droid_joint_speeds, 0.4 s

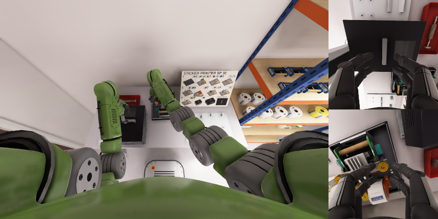R joints -27 40 8 47 140 118 91, 586 57 112, -1 0 -100, 25 97 0, 32, tips 18 -24 146, 18 24 147, -18 23 147, -18 -22 146. L joints 9 -39 83 71 115 153 -74, 409 253 202, 0 0 -100, 100 0 0, 46, tips 18 31 147, 18 -31 147, -18 -31 146, -18 31 147. Torso joints 848. Base. Head 0 60. Camera 100 1 827, 50 0 -87, 0 -100 0

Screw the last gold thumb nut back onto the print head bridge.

[-0.01, 0.01, 0.03, -0.07, 0.04, -0.05, -0.67, 0.75, 0.000, 0.000, 0.000, 0.000, 0.000, 0.000, 0.000, 0.000, 0.000, 0.000, 0.000, 0.000, 0.00, 0.00, 0.00, 0.00, 0.00, 0.00, 0.00, 0.63, 0.000, 0.000, 0.000, 0.000, 0.000, 0.000, 0.000, 0.000, 0.000, 0.000, 0.000, 0.000, 0.000, 0.000, 0.000, 0.000, 0.00, 0.00]
